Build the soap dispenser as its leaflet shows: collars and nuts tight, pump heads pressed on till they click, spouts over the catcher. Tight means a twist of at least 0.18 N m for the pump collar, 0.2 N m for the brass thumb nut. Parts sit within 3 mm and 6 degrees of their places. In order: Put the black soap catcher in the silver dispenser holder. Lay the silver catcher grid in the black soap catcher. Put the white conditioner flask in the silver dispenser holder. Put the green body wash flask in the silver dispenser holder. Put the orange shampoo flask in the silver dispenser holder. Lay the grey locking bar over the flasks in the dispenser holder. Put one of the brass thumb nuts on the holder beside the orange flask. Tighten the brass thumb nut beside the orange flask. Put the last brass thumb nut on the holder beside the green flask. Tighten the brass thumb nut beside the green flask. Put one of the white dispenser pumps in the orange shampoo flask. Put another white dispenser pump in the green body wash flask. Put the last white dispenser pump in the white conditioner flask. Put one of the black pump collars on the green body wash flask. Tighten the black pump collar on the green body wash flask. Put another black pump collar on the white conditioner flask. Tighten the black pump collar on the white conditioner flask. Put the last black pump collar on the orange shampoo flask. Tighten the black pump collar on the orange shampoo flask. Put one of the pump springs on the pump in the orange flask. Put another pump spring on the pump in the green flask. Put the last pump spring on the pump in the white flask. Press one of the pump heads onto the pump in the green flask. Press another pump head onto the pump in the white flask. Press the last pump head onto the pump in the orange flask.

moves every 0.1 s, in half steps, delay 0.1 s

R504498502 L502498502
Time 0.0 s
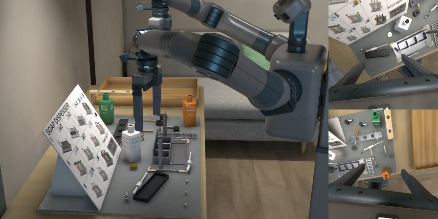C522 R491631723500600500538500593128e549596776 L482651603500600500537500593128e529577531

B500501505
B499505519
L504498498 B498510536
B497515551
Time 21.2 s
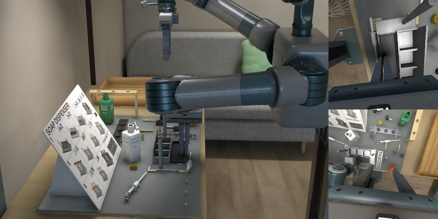C522 R497622698500600500506500600070e538573771 L513701647500600500400500506016e496614567

hold
hold
hold
L503490497
L503468497
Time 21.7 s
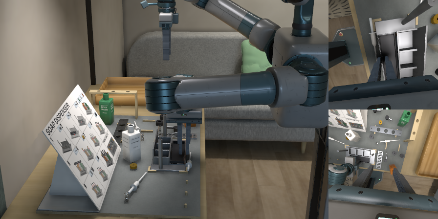C522 R497622698500600500506500600070e538573771 L513701647500600499400500506014e496614567

L503436497
L501408498e503434490
L495394482500500500504
L482390457
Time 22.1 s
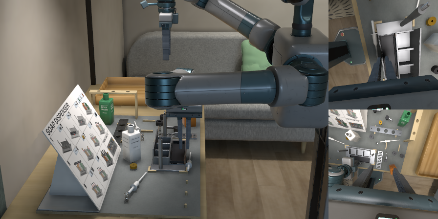C522 R497622698500600500506500600070e538573771 L513693647500600499400500506014e497609566

R506508495500500500493 L468396426500500500505
R512528489 L456406403
R520558481500500500487e492522506 L452418389502500501505
R530588478e489532507 L449426386
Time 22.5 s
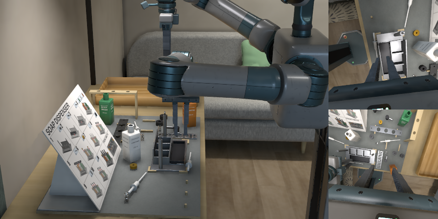C522 R498624698500600500506500600063e538574771 L509676637500600499400500506023e500597555

R537610476500500500488 L448430384500500500505
R539626474 L448432384
R537632474500500500491 L448432384500500500505
R535634475e477566501 L448434388e558480407
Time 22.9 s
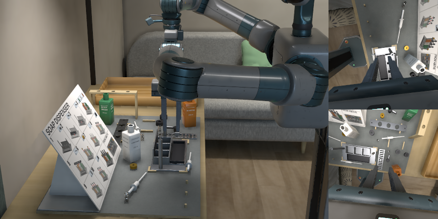C522 R503640694500600500506500600038e536580772 L500664619500600500400500506033e508592535

R529636480498500499497e477568499 L456440399
R526636485e480568498 L464450418
R517636491 L477466445
R510634495 L488482471
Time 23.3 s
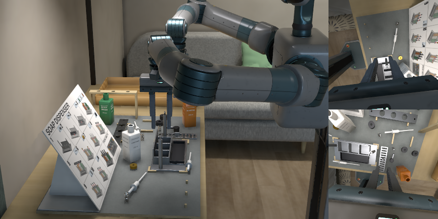C522 R507663691500600500506500600026e532591772 L492655602500600501400500506038e518589520

R504620499 L495492488498500499505
R502596501
R502564501
L504498501500500500497
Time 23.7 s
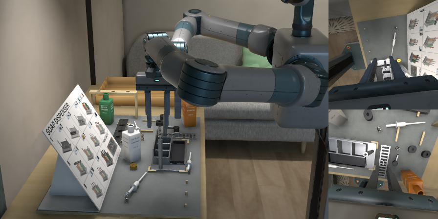C522 R508683690501600500506500600026e529603772 L490652598500600500400500506043e520589518

R502512499
hold
hold
hold
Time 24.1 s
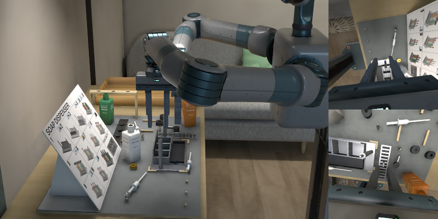C522 R508688690500600499506501600026e529606772 L491652598500600500400500506040e520589518

hold
hold
L502498499
hold
R501498502
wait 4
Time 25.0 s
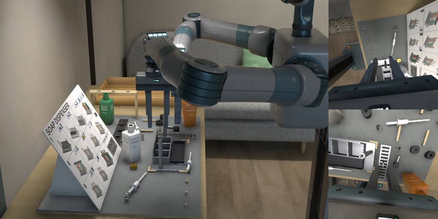C522 R508688690500600499506501600026e529606772 L491652598500600500400500506040e520589518

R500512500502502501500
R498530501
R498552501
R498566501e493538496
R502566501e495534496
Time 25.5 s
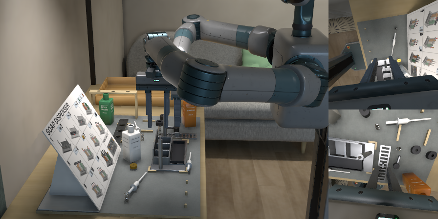C522 R508692691500600500507500600026e528609771 L491652598500600500400500506040e520589518

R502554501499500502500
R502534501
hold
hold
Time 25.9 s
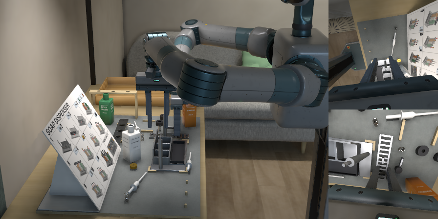C522 R508702691500600500507500600026e528614770 L491652598500600500400500506040e520589518

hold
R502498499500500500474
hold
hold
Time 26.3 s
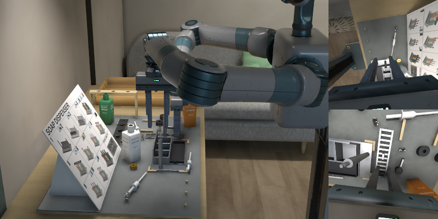C522 R508702691500600500507500600014e528614771 L491652598500600500400500506040e520589518

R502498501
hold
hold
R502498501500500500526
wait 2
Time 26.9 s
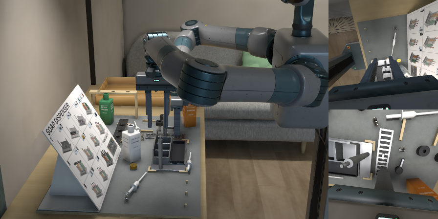C522 R508702691500600500507500600010e528614770 L491652598500600500400500506040e520589518

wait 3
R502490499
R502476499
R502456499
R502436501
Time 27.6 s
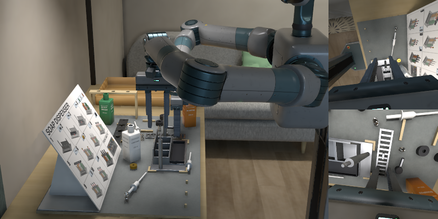C522 R508700691500600500507500600026e528612771 L491652598500600500400500506040e520589518

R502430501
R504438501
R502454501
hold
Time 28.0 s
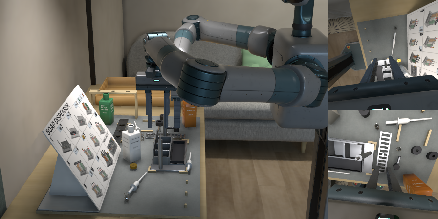C522 R508690691500600500507500600026e529607772 L491652598500600500400500506040e520589518

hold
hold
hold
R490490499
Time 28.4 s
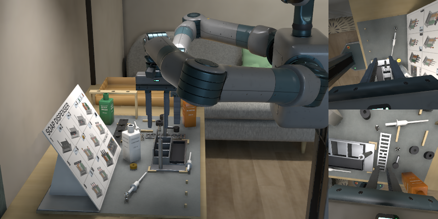C522 R508688691500600500507500600026e529606772 L491652598500600500400500506040e520589518

R476482497
R457470495
R445462496
R447462496e488476484
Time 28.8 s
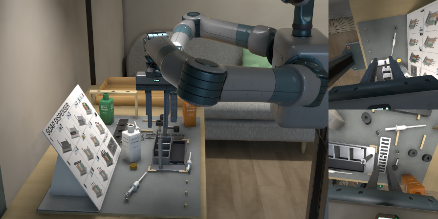C522 R503685690500600500507500600026e528605771 L491652598500600500400500506040e520589518

R457468497
R473480498
hold
hold
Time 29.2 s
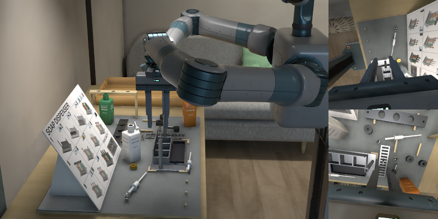C522 R496680690500600500507500600026e527602768 L491652598500600500400500506040e520589518

hold
hold
R502514501
R502532501
R502562501
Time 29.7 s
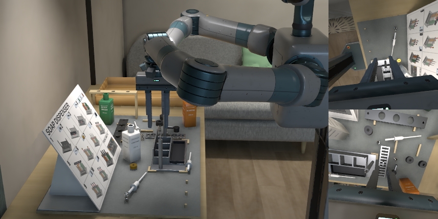C522 R496681690500600500507500600026e526602768 L491652598500600500400500506040e520589518

R502582501
R502586501
R504578501
R502562501499500502500
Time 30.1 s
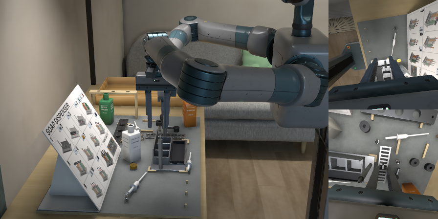C522 R496695690500600500507500600026e525611767 L491652598500600500400500506040e520589518

R502548499e497526497
R502528501e497510497
R502512499e497504497 Le497506503
R502502501
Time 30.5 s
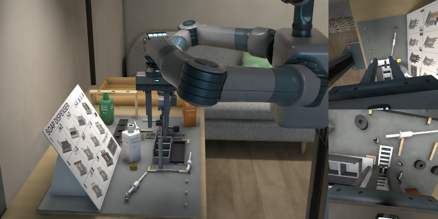C522 R496702690500600500507500600026e525614767 L491653598500600500400500506040e520589518

L502498501
R502500501500500500474
hold
hold
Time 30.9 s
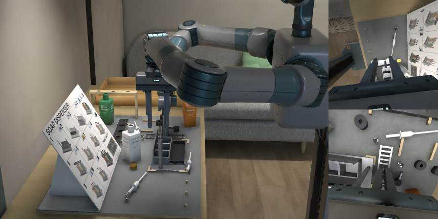C522 R496702690500600500507500600007e525614767 L491652598500600500400500506040e520589518

hold
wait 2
R502478499
R502452499500504500500
R502414499500518500500
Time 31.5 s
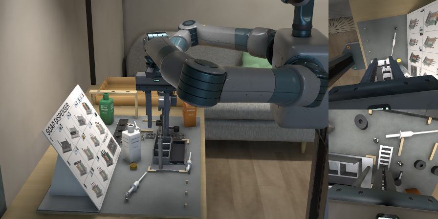C522 R496701690500600500507500600007e525613767 L491653598500600500400500506040e520589518

R502386499500536500500
R502366499500550500500e509426505
R503360497500558500500e509416499
R507360483500564500500
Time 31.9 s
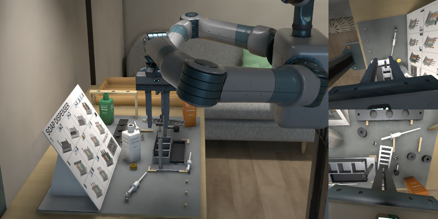C522 R496683690499600500527500596007e526605768 L491652598500600500400500506040e520589518

R514370462500570500500
R522392429500576500500
R530420402501580498500
R536456381501576498500e448450403
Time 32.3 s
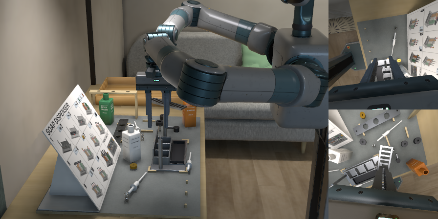C522 R498661680499600500567500575007e524589761 L491652598500600500400500506040e520589518

R539486372500570500500e444462389
R542512369500568500500e443478384
R541534372498568501500e447494386
R535562392498570501500e452514396
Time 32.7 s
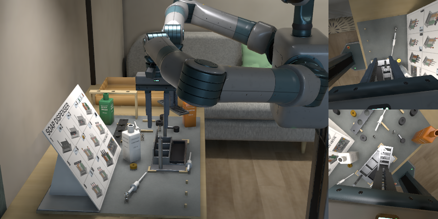C522 R504660662500600501588499547007e517584747 L491653598500600500400500506040e519589518

R527588412498572501500
R517610445498568499500
R508620473498562499500
R504606493498544501500
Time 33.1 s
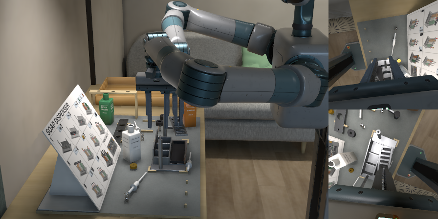C522 R508677648500600501600500506007e509590730 L491653597500600500400500506040e519589518

R504582501498526501500
R504548501
hold
hold
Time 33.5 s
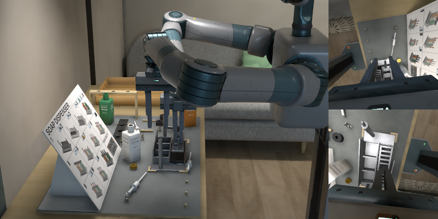C522 R508688648500600500600500494007e507597729 L491653598500600500400500506040e519589518

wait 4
R503498503 L503498503
L503498505
hold
L503498505
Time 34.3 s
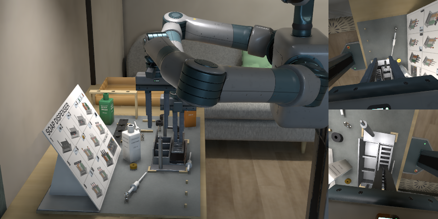C522 R508689648500600500600500494007e507598729 L491653598500600500400500506040e519589518

R501498502
hold
hold
R501508504500500494500
R501516504500500485500
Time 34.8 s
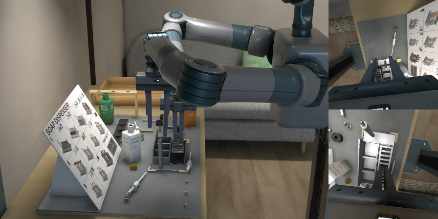C522 R508689648501600500600499494007e507598729 L491653598500600500400500506040e519589519

R500526506501502477500e496530499
R499530504503500478500
R501526502503500484500
R502520501
